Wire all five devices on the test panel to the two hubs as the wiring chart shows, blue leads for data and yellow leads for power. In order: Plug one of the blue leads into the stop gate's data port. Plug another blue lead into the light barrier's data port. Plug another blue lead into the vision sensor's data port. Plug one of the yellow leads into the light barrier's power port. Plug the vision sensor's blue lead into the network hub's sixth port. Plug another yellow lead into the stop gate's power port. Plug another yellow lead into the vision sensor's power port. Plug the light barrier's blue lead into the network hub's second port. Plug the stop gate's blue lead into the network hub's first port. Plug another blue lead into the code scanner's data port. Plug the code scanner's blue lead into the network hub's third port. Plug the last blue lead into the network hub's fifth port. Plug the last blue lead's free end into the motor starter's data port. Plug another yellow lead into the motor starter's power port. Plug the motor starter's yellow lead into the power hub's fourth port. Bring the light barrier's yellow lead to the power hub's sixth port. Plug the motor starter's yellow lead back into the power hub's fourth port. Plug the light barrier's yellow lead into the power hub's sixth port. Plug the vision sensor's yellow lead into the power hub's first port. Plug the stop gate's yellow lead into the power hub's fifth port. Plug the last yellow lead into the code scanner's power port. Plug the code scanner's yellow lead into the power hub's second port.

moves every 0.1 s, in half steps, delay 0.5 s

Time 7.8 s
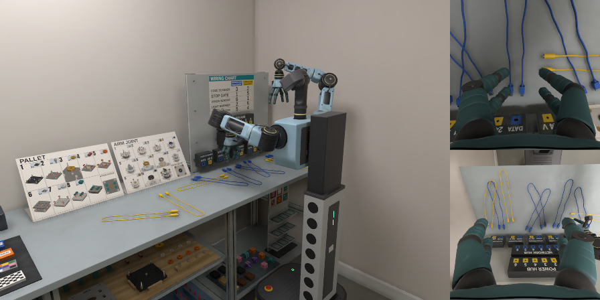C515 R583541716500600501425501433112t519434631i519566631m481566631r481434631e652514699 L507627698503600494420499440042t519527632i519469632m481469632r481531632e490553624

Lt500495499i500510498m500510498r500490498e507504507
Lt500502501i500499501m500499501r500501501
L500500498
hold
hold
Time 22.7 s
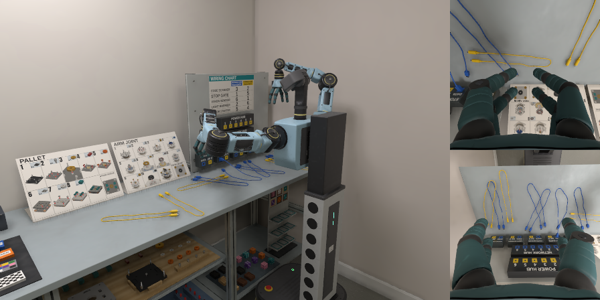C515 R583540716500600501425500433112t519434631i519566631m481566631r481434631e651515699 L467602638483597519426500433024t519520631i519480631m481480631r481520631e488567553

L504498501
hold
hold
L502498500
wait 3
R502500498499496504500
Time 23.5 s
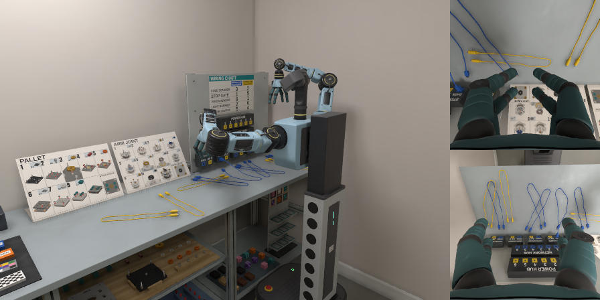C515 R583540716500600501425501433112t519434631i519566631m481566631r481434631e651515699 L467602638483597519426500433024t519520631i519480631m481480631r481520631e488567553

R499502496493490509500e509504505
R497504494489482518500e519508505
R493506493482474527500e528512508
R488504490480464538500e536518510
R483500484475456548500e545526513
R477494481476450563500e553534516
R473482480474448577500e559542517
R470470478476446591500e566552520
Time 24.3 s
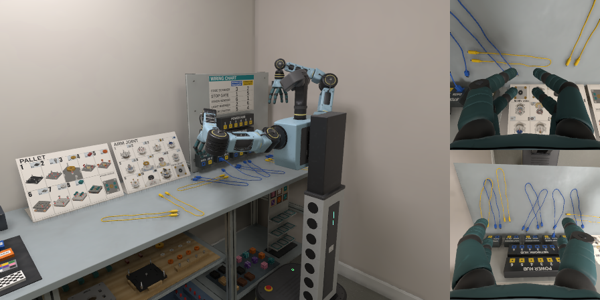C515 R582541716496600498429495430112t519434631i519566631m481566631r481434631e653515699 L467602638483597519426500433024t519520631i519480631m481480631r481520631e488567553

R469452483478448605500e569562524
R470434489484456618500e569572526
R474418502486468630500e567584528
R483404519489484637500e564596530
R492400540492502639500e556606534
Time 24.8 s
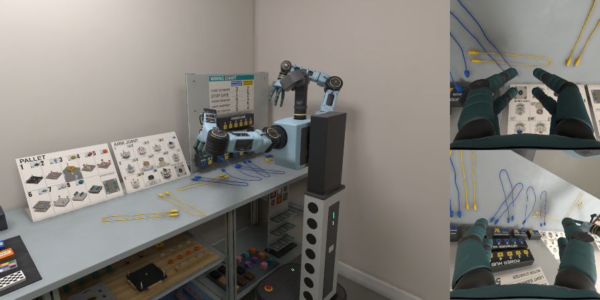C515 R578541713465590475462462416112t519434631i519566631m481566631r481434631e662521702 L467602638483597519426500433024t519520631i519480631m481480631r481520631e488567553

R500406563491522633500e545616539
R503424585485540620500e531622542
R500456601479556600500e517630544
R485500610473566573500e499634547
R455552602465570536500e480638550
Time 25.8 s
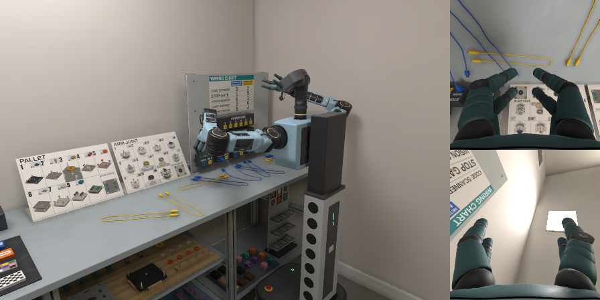C515 R569512729413458475538474411112t519434631i519566631m481566631r481434631e682560715 L467602638483597519426500433024t519520631i519480631m481480631r481520631e488567553

R448664439462492413500e456476527
R472662436469490410500e460470527
R495660432475490409500e461464522 Le500498502
R518652434483490407500e463460520 Le500500502
R541640439488492409500e466456516
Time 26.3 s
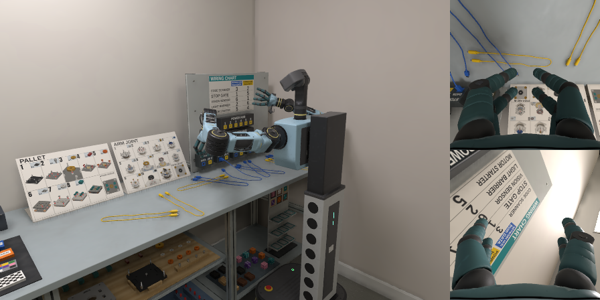C515 R549540737403479510504443418112t519434631i519566631m481566631r481434631e672579725 L467602639483597519426500433024t519520631i519480631m481480631r481520631e488567553

R563626450492492410500e469450511
R581610459496494413500e475446506
R593594471499496417500e480448503
R600576480502498423500e484448499
R601560488503500427500e486452498
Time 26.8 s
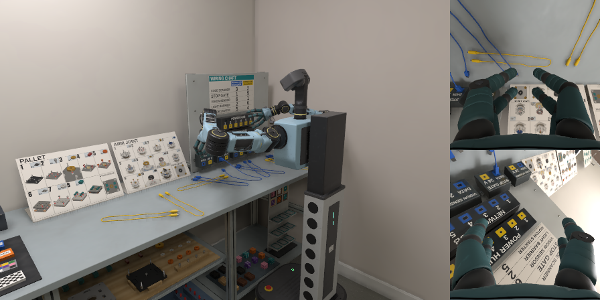C515 R543575724409541503468434432112t519434631i519566631m481566631r481434631e665573730 L467602638483597519426500433024t519520631i519480631m481480631r481520631e488567553

R600544494504502435500e489458496
R593532497503504441500e491460495
R585520501502504449500e493464493
R573512501503504457500e493466493
R561506502503502465500e495476495
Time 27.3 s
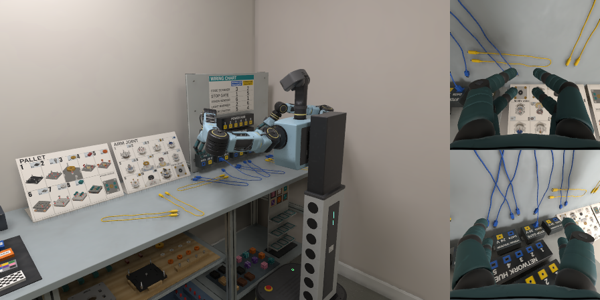C515 R559598716449586498438461432112t519434631i519566631m481566631r481434631e661563731 L467602638483597519426500433024t519520631i519480631m481480631r481520631e488567553

R547502501502502473500e497482496
R531500501501502482500e496488499
R516500501e494490499
hold
R504500499
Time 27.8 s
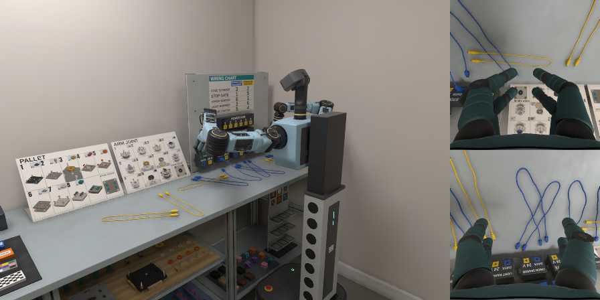C515 R579605715487599500427490432112t519434631i519566631m481566631r481434631e661556729 L467602638483597519426500433024t519520631i519480631m481480631r481520631e488567553

hold
hold
hold
hold
hold
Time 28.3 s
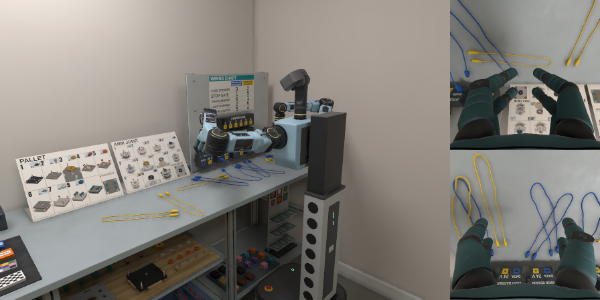C515 R585606715500600501426500433112t519434631i519566631m481566631r481434631e660553729 L467602638483597519426500433024t519520631i519480631m481480631r481520631e488567553

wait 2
R484502503500498500500t500507500i500493500m500493500r500507500
R465508508500496498500t500512500i500488500m500488500r500512500
R441518513500494498500t500511500i500488500m500488500r500511500
R422530518500492498500t500511500i500489500m500489500r500511500
R403542526500490500500t500511500i500489500m500489500r500511500
R387550530498488500500t500511500i500489500m500489500r500511500e381488513
R375556530498486502500t500511500i500489500m500489500r500511500
R369560531498486502500t500511500i500489500m500489500r500511500
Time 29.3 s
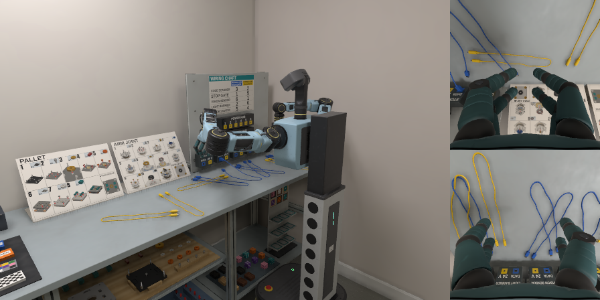C515 R583606716500600501426501432103t519441631i519560632m481560632r481440632e658552729 L467602638483597519426500433024t519520631i519480631m481480631r481520631e488567553

R369560531500486502500t500511500i500489500m500489500r500511500
R373560530500488502500t500512500i500489500m500489500r500511500
R387558528500488502500t500512500i500488500m500488500r500512500e381538480
R401554526500490502500t500511500i500488500m500488500r500512500
R423554522502492502500t500506499i500493499m500493499r500508499
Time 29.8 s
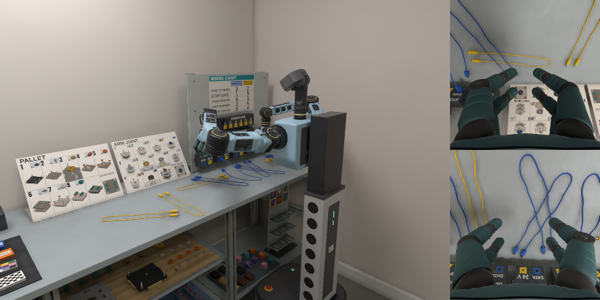C515 R563615721503600499431501427069t519458631i519543632m481543632r481456632e636549733 L467602638482597519426500433024t519520631i519480631m481480631r481520631e488567553

R442554517503492504500t500503499i500494499m500494499r500507499
R463552512t500503499i500495499m500495499
R481546507t500508498i500489497m500489497r500511497
R492532503t500502500i500496499m500496499r500504499
Rt500506499i500489497m500489497r500512497
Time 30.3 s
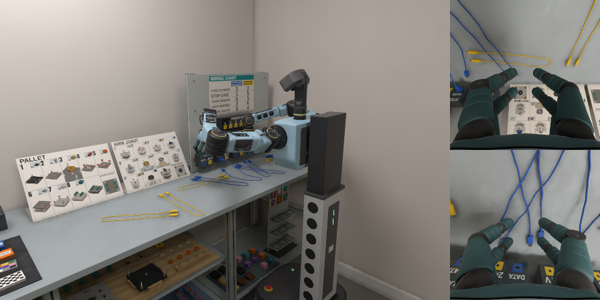C515 R537627728504600498438501421034t519476632i519527632m481527632r481473632e609556730 L467602638483597519426500433024t519520631i519480631m481480631r481520631e488567553

Rt500496502i500504502m500504502r500496502
R504500499500500500500t500496501r500495502
Ri500506502m500506502
hold
R501508504
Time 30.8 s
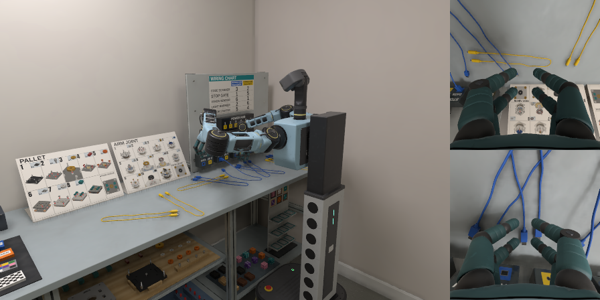C515 R529637731503600499441501419016t519484630i519517629m481517629r481483630e600563728 L467602638483597519426500433024t519520631i519480631m481480631r481520631e488567553

R494524513500502502500
R490540516
R492548515500504502500
R496546511e483526493
R501536504e487516494
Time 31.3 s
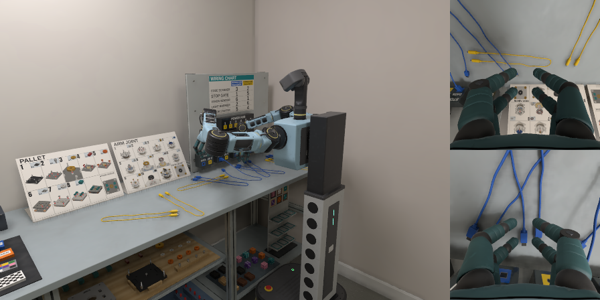C515 R529638731503600499441501419023t519480631i519519631m481519631r481480631e600564728 L467602638483597519426500433024t519520631i519480631m481480631r481520631e488567553

R504522501
R504510499
hold
hold
hold
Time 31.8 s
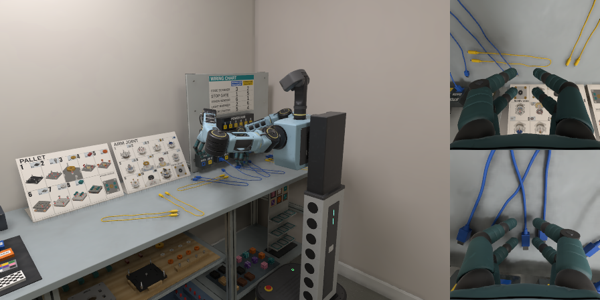C515 R527646733503600498440500420023t519480631i519520631m481520631r481480631e597569727 L467602638483597519426500433024t519520631i519480631m481480631r481520631e488567553

Rm500501500
Rt500505500i500495500m500495500r500505500
R502502500
Rt500505500i500495500
Rt500505500i500495500m500495500r500505500
Rt500505500i500495500m500495500r500505500
Rt500505500i500495500m500495500r500505500
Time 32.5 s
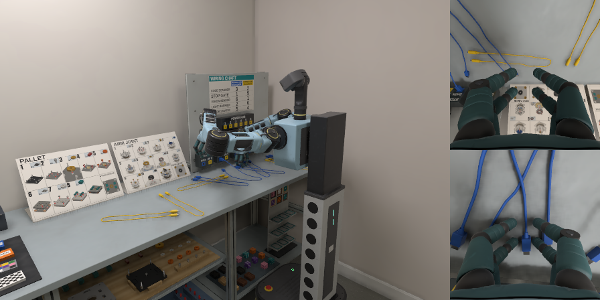C515 R527648733502600499439501420023t519480631i519520631m481520631r481480631e597569727 L467602638483597519426500433024t519520631i519480631m481480631r481520631e488567553

Rt500505500i500495500m500501500r500500499
Rt500505500i500495500m500501499r500500499
Rt500505500i500495500
Rt500505500i500495500
Rt500506499i500494499r500499500
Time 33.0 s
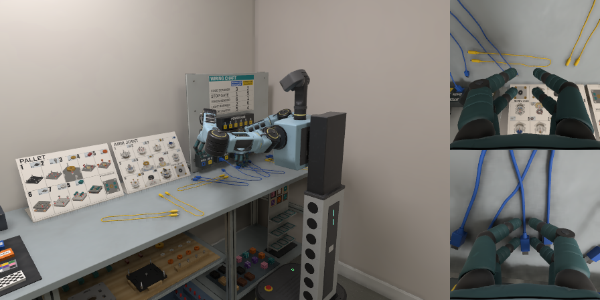C515 R527648733502600499439501420008t519488631i519513631m481515631r481485631e597569726 L467602638483597519426500433024t519520631i519480631m481480631r481520631e488567553

Rt500507499i500493499m500501500
Rt500508496i500489495m500493498r500507498
Rt500518489i500474484m500477489r500524489
Rt500527482i500461471m500464478r500536478
Rt500529480i500459467m500462474r500537474
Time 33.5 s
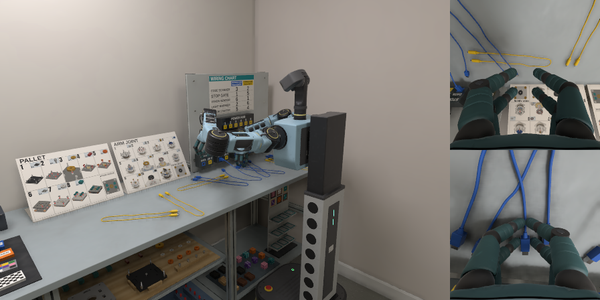C515 R527648733502600499439500420000t519493632i519508632m481516631r481485631e597569726 L467602638483597519426500433024t519520631i519480631m481480631r481520631e488567553

Rm500463475
Rr500536475
R504498499t500527482i500461468
R504480501
R507458505
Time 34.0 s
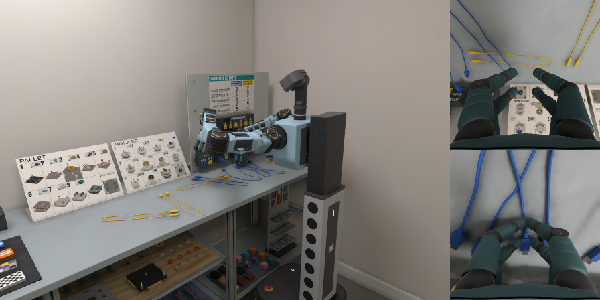C515 R527648733502600499439500420000t519496631i519506631m481513630r481488630e597569726 L467602638483597519426500433024t519520631i519480631m481480631r481520631e488567553

R518432509500502500500
R533416515500504500500
R560412533500508502500e563446524
R585422551502512502500
R608446566502514502500
R617468573502516502500
R613486573502516502500
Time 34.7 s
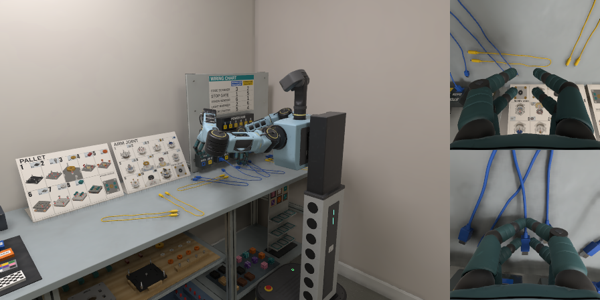C515 R528643734502600499439500421000t519496631i519506631m481513630r481488630e599567727 L467602638483597519426500433024t519520631i519480631m481480631r481520631e488567553

R602496569502516502500e589496514
R583508564502514502500
R562520557
R535530545500506500500
R513534532500504500500
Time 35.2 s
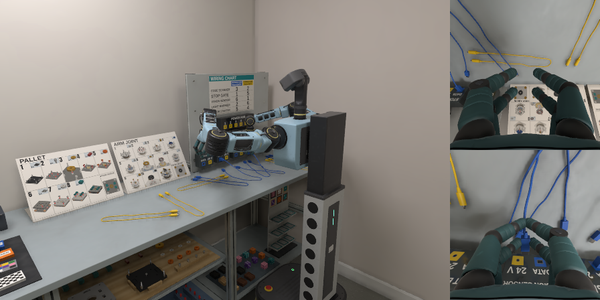C515 R544629744500600501433501426000t519496631i519506631m481513630r481488630e617558733 L467602638483597519426500433024t519520631i519480631m481480631r481520631e488567553

R503526518
hold
hold
hold
R493500509502498500500
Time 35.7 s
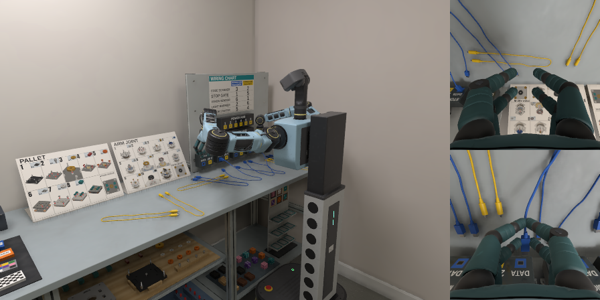C515 R560631757499600501427500432000t519496631i519506631m481513630r481488630e631559736 L467602638483597519426500433024t519520631i519480631m481480631r481520631e488567553

R483500521502496500500
R474500528502496500500
R474498530502496500500
R480498525
R485498519
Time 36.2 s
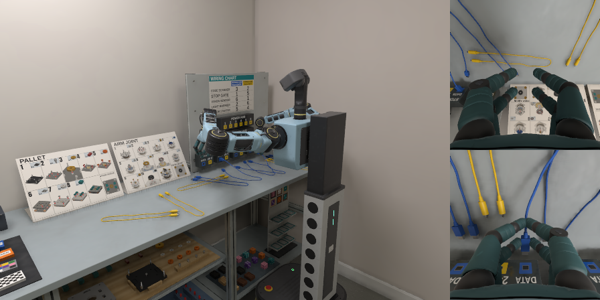C515 R560635759499600502426500433000t519496631i519506631m481513630r481488630e630561736 L467602638483597519426500433024t519520631i519480631m481480631r481520631e488567553

hold
hold
R500498500
hold
hold
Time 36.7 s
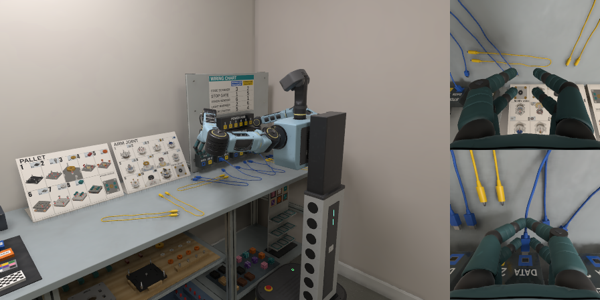C515 R555635765499600502428501431000t519496631i519506631m481513630r481488630e624562736 L467602638483597519426500433024t519520631i519480631m481480631r481520631e488567553

hold
R500496500
R500494502
R498494502
R497496505
R495498505502500502500
R495498507503500504500
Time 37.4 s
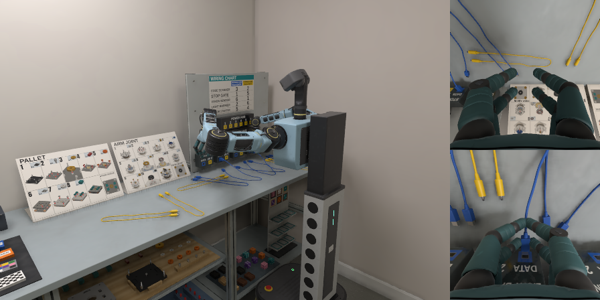C515 R554635766499600503428501431000t519496631i519506631m481513630r481488630e622563736 L467602638483597519426500433024t519520631i519480631m481480631r481520631e488567553

R495498507505500505500
R495496509505500505500
R494498511505500505500
R492498511505500505500
R490498512e488498498
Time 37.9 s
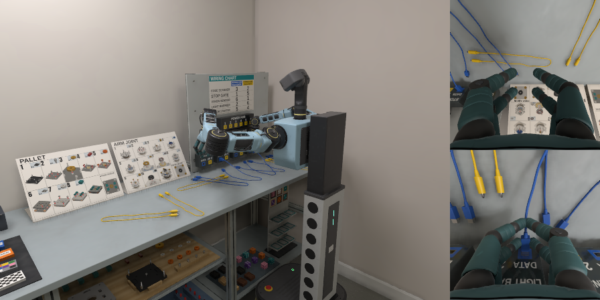C515 R553634767499600503428501431000t519496631i519506631m481513630r481488630e621563735 L467602638483597519426500433024t519520631i519480631m481480631r481520631e488567553

R490498512e485496496
R488498514
R488498514
hold
hold
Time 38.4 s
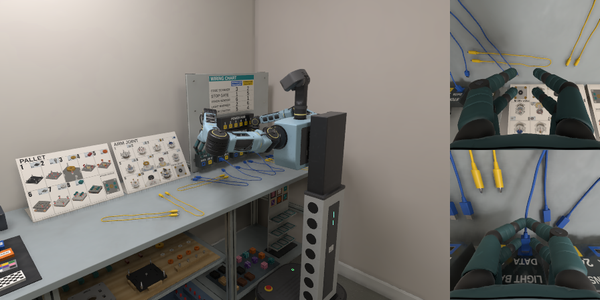C515 R552634768496600506428501431000t519496631i519506631m481513630r481488630e621563735 L467602638483597519426500433024t519520631i519480631m481480631r481520631e488567553

R500500500
hold
hold
hold
hold
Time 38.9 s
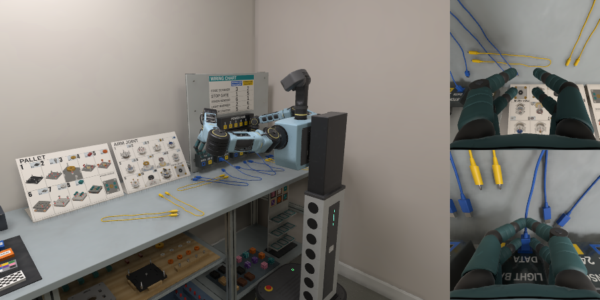C515 R551634769496600506428501431000t519496631i519506631m481513630r481488630e619563735 L467602638482597519426500433024t519520631i519480631m481480631r481520631e488567553

R498498502500500500500
R502500500
hold
hold
hold
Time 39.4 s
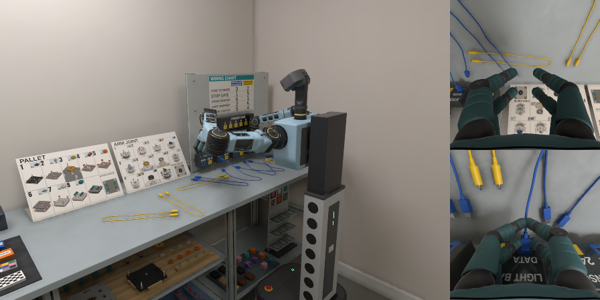C515 R551634769495600506428501431000t519496631i519506631m481513630r481488630e620563735 L467602638483597519426500433024t519520631i519480631m481480631r481520631e488567553

hold
R502498500
hold
hold
hold
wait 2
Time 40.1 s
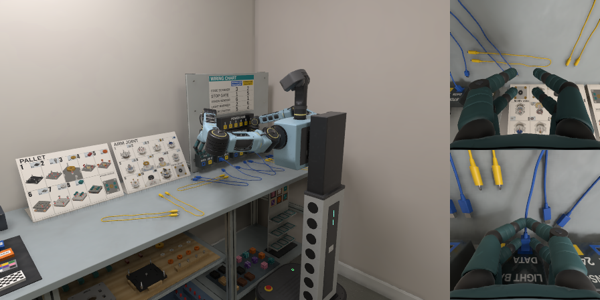C515 R551634769496600506428501431000t519496631i519506631m481513630r481488630e620563735 L467602638483597519426500433024t519520631i519480631m481480631r481520631e488567553

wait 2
Rt500520487i500468477m500469482r500530482
R500498500502500502500t500502496i500489492m500486494r500513494
Rt500487500i500510499m500503500r500496500
Rt500484501i500515500m500507501r500492501
Rt500485501i500517501m500508501r500492501
Rt500493501i500511501
R502498500i500503500m500502500r500498500
Rt500501500
hold
R504498497
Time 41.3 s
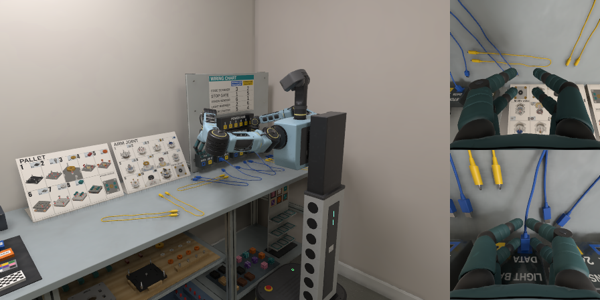C515 R551634769495600507428501431009t519486630i519512630m481516630r481484630e621563735 L467602638483597519426500433024t519520631i519480631m481480631r481520631e488567553

R508484489
R513468478500502500500
R501460457498512498500
R482462440493524497500
R455482422491536493500
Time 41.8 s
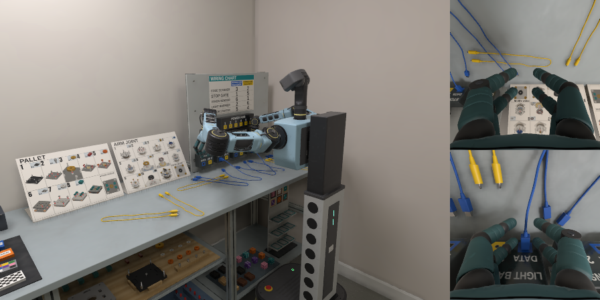C515 R551634769495600507428501431025t519480631i519521631m481521631r481479631e621563735 L467602638483597519426500433024t519520631i519480631m481480631r481520631e488567553

R432502414489544492500e424494480
R426526419489544492500
R435538433489538496500
R458546454492526499500
R478550473496514501500
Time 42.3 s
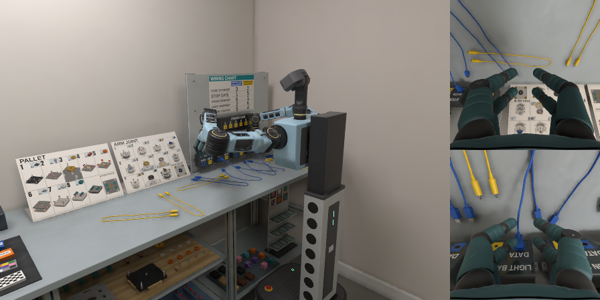C515 R550628762496600506422501437025t519480631i519521631m481521631r481479631e623559735 L467602638483597519426500433024t519520631i519480631m481480631r481520631e488567553

R494540487
hold
hold
R502500500
hold
